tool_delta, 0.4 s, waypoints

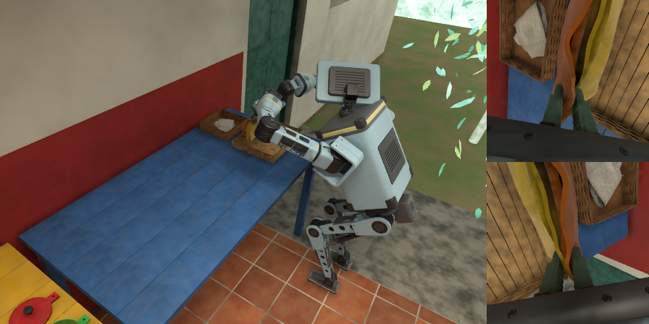R 182 933 1820, -43 85 30, -71 -53 47, 13. L 97 932 1694, -44 85 30, 70 53 -47, 14. Base. Camera 1090, 3 59 81, 100 -5 0

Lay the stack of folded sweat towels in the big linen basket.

R500389526504500501487 L497611525495500501486 B500500500
